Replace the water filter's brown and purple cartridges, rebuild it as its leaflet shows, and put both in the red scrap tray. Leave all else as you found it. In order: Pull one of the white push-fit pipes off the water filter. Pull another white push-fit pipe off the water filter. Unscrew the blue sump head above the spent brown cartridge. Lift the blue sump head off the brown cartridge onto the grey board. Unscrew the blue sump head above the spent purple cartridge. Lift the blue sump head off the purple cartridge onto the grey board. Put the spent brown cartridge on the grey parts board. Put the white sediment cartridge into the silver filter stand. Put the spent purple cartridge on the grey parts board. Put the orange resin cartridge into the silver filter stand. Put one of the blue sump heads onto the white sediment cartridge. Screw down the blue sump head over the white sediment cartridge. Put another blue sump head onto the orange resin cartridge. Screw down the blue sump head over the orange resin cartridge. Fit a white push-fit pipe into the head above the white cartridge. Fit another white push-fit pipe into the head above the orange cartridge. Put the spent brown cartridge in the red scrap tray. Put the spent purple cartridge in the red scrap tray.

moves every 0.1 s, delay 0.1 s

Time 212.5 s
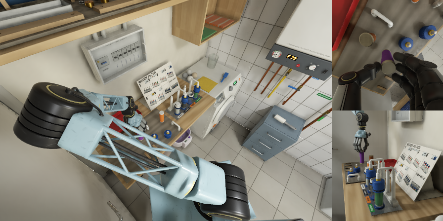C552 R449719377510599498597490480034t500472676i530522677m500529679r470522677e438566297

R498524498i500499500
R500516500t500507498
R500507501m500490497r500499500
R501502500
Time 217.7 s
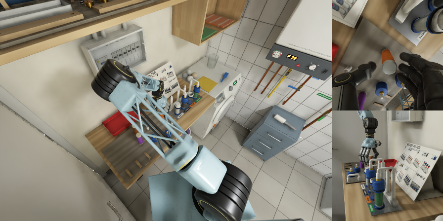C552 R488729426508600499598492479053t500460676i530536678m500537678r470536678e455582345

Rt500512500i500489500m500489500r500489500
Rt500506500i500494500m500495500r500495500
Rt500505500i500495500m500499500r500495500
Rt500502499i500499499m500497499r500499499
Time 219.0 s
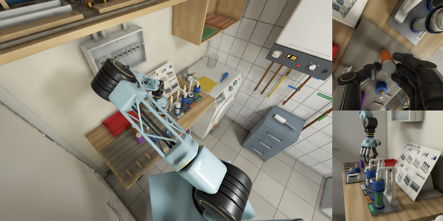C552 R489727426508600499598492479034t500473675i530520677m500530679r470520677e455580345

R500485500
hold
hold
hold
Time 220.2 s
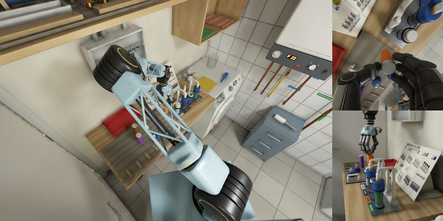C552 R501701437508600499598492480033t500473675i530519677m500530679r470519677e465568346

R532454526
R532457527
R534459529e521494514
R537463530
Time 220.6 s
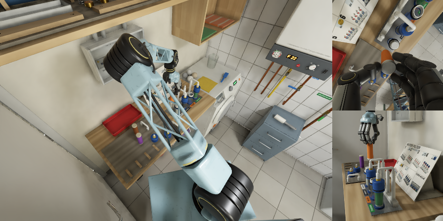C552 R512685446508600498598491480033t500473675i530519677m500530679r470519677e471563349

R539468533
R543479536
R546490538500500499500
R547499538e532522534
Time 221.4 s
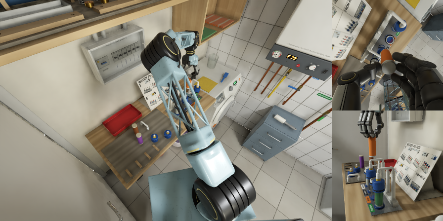C552 R548676475510599497597490480033t500473675i530519677m500530679r470519677e499578375

R516550515
R509543508
R504532503e500520507
R502517501e496512502
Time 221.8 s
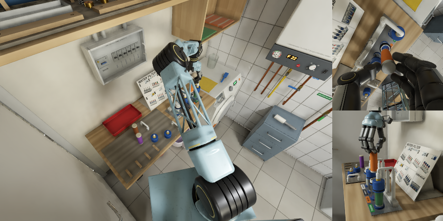C552 R555694480510600497597490480033t500473675i530519677m500530679r470519677e504589382

Re498503500
hold
hold
hold
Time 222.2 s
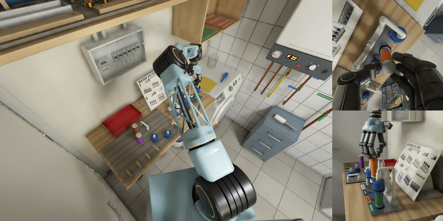C552 R555697481510600498597490480033t500473675i530519677m500530679r470519677e504590382

R499504499
R499507499
R500509499
R500509500
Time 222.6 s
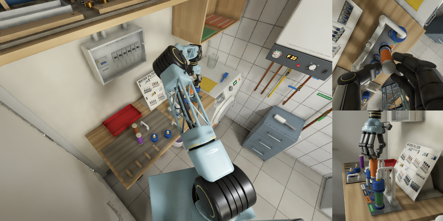C552 R555699481510600498597490480033t500473675i530519677m500530679r470519677e503591382

R500509500
R500509500
Rt500507499m500486496
R500502499
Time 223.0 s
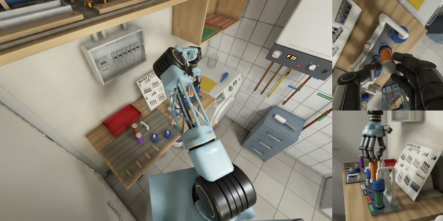C552 R555702481510600498597490480033t500473675i530519677m500530679r470519677e504592383

hold
hold
hold
R501511500m500487496
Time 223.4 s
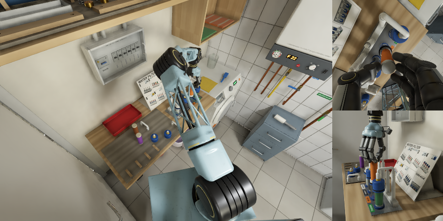C552 R555703480509600498597490480034t500472676i530519677m500529679r470519677e503592383

R501522500t500507498m500488496
R501531500500500501500
R501530500
R501529499501500501500e502516505
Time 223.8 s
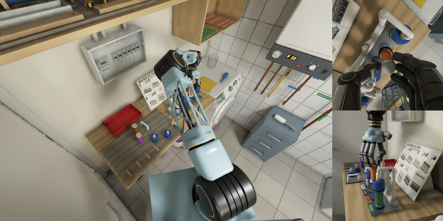C552 R555710480509600498597491480034t500472676i530519677m500529679r470519677e504596384

R501529499m500488497e501519506
R501525500
R501520500
R501515500501500501500
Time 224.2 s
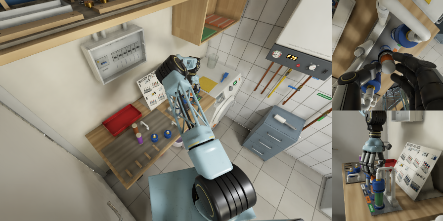C552 R555722480508600498598492480034t500472676i530519677m500529679r470519677e505603386

R500512500
R500507500
hold
hold
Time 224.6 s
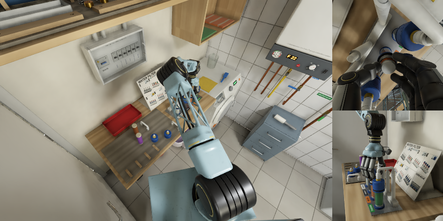C552 R555727481507600499598493480034t500472676i530519677m500529679r470519677e506606387

hold
R500501500t500505499m500491498
Rt500502499m500497499
Rt500499500m500501500
Ri500501500r500501500
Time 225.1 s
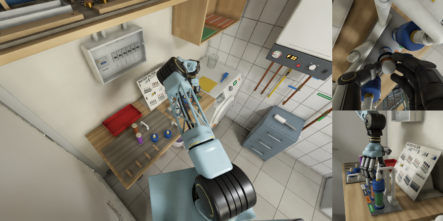C552 R555727481507600499598493480034t500472676i530519677m500530679r470519677e506606387

Rt500499500i500502500r500502500
Rt500498500m500501500
Rt500496500i500504500m500503500r500504500
Rt500492500i500510500m500506499r500510500
Rt500488500i500514501m500508499r500514501
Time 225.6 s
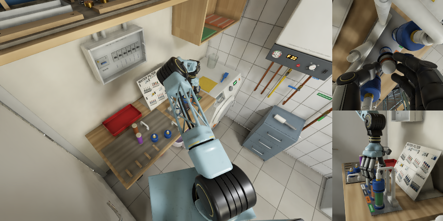C552 R555727481507600499598493480041t500469676i530522677m500533679r470522677e506606387

Rt500488500i500515501m500509499r500515501
Rt500489500i500514501m500510500r500514501
Rt500491500i500512501m500509500r500512501
Rt500495500m500505500
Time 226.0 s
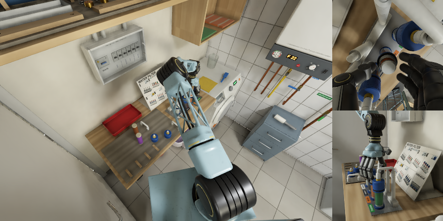C552 R555727481507600499598493480061t500457676i530538678m500542678r470538678e506606387

Rm500501500r500504500
R500498500m500499500
R500489500
R500477500
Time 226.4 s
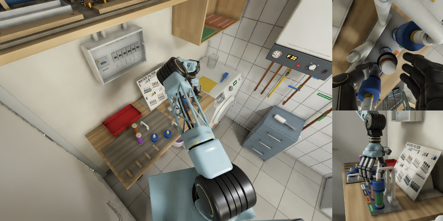C552 R555727481507600499598493480070t500453676i530545678m500546678r470545678e506605387

R500462499
R499452498e494473492
R497445494
R492445486
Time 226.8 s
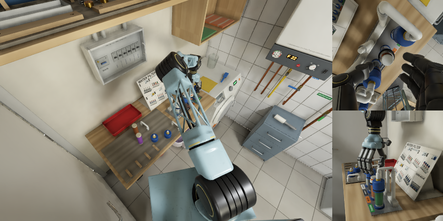C552 R555711480507600500598493480070t500453676i530545678m500546678r470546678e504594383

R482460470
R474480454499499501500
R468495444e464464467
R467500443499498501500e465467466
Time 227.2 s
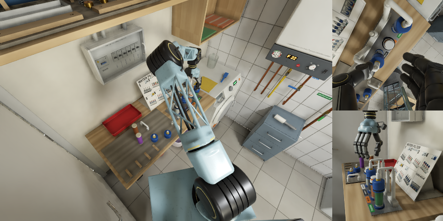C552 R549698469506600500598494480070t500453676i530545678m500546678r470546678e496580375

R467504442499499501500e469470466
R468508443499499501500e474473467
R469515445499499501500e476480471
R470522447499499501500e479486476
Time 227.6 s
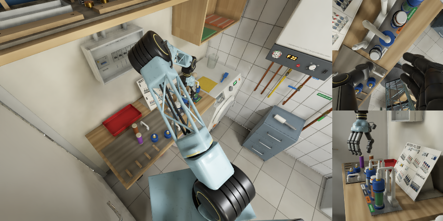C552 R534699444504600500598496482070t500453676i530545678m500546678r470546678e482564358

R471529449499499501500e482491480
R472532450499499501500e484494483
R472533451499498501500e486496485
R472532451e488497487
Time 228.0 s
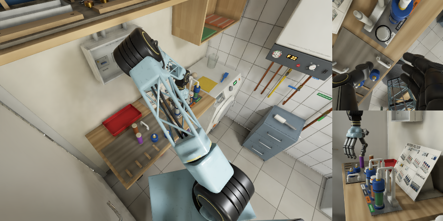C552 R524709426503600500599497483070t500453676i530545678m500546678r470546678e477562352

R472533450500499502500e489498489
R472532451500499502500e491498491
R474530453e493500494
R476527458500499501500e495500496
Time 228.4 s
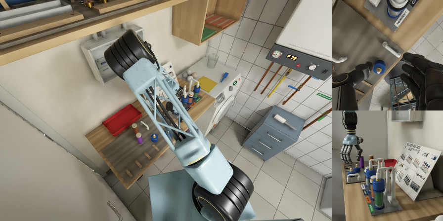C552 R512723406501600500599499485070t500453676i530545678m500546678r470546678e472561348

R481521467500499501500e497501498
R487515477
R494508488
hold
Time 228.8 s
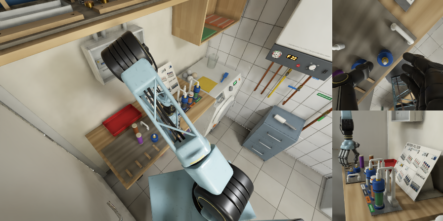C552 R503732391500600500599500486070t500453676i530545678m500546678r470546678e470561347

hold
hold
R498513500
R496526499
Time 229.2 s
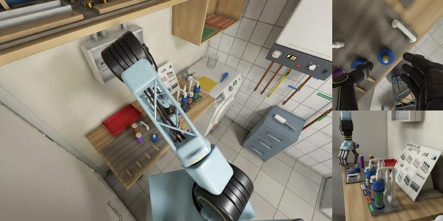C552 R503733391500600500599500486070t500453676i530545678m500546678r470546678e471562348

R497535499
R499534500e501526520
R500528500
R500520500
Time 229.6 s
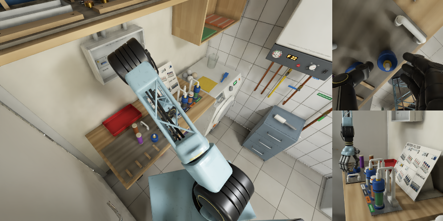C552 R502747391500600500599500486070t500453676i530545678m500546678r470546678e470573355

R500510500
hold
R500500500
hold
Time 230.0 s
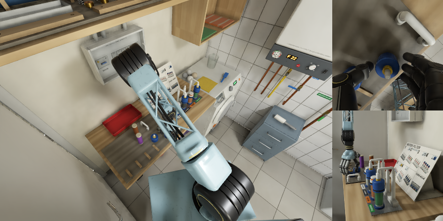C552 R502751391500600500599500486070t500453676i530545678m500546678r470546678e471575357

hold
Rt500504500i500496500m500496500r500496500
Rt500507500i500493500m500493500r500493500
Rt500510500i500490500m500490500r500490500
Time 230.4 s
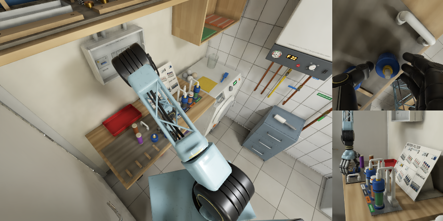C552 R502751391500600500599500486064t500455676i530542678m500543678r470542678e471575357

Rt500511500i500489500m500489500r500489500
Rt500512500i500488500m500489500r500489500
Rt500501500i500498500m500499500r500498500
Rt500503499m500496499
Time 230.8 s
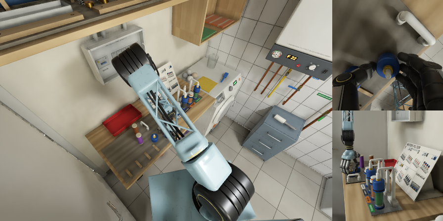C552 R502751391500600500599500486054t500462677i530530678m500539679r470531678e471575357

Rt500507498i500501499m500494498r500501499
Rt500510497i500498499m500492498r500498499
hold
R500499500t500510498i500497499m500490498r500497499
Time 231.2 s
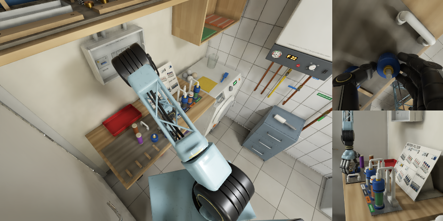C552 R502751391500600500599500486054t500463675i530531678m500540678r470532677e471575357

R500498500m500489498
R500495500m500488498r500498500
R500492500i500499500
R500489500
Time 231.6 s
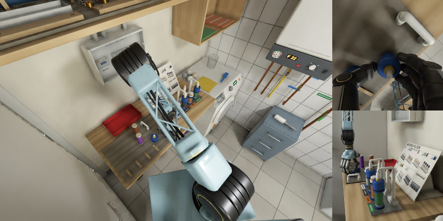C552 R502749391500600500599500486053t500464675i530529677m500541678r470529677e471574357

R500486500
R500487500
hold
hold
